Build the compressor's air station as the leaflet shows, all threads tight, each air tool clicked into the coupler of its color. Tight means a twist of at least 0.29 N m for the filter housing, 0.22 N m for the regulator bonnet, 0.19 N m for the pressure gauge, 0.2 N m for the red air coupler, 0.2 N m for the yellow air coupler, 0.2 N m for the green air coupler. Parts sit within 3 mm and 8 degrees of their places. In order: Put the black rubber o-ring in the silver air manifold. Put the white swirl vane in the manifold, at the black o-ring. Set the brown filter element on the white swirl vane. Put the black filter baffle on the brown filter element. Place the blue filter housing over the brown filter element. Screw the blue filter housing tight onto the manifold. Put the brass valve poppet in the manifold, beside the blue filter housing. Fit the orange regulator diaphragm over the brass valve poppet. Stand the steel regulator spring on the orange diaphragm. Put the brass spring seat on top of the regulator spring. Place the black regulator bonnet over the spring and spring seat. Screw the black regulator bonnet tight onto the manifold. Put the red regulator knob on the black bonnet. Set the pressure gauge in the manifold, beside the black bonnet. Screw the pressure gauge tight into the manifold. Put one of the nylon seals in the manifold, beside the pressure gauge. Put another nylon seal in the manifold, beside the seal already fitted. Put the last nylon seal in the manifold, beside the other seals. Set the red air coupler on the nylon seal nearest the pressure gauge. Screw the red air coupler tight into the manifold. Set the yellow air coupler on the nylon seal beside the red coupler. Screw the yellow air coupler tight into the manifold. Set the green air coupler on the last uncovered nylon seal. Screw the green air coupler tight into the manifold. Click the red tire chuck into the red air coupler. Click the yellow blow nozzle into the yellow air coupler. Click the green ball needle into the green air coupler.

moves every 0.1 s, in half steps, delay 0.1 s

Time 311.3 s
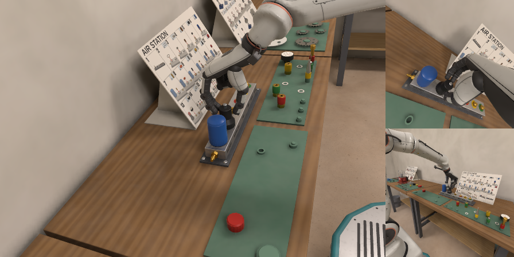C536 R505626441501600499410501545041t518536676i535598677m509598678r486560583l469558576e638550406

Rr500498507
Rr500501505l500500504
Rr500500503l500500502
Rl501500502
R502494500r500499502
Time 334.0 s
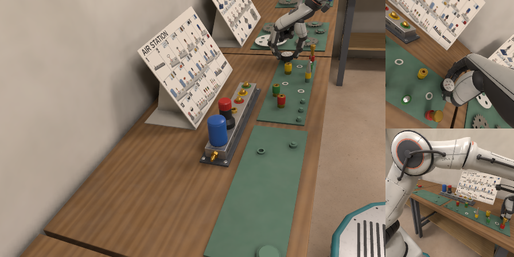C536 R575640552501600500404501528041t522536676i534599678m509599677r486558583l470557575e638563449

R500484498
R500472498r500502499l500501499
R501464498
R501464498
R501474498
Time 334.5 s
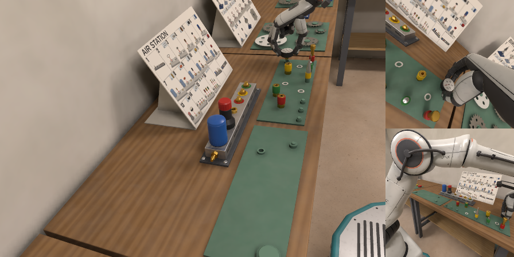C536 R575636551501600500404501528041t522536676i534599678m509599677r486560580l469559572e638563449

hold
hold
hold
hold
R496488493
R489480482
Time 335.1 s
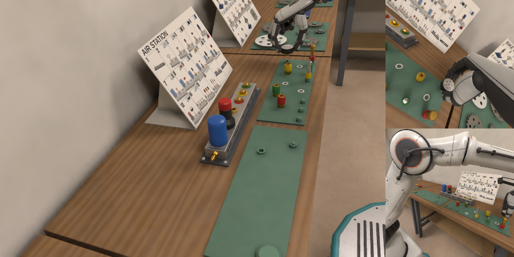C536 R575633551501600500404501528041t522536676i534599678m509599677r486560580l469559572e638563449

R477482464
R464490447
R452492427
R446490412
R442488407
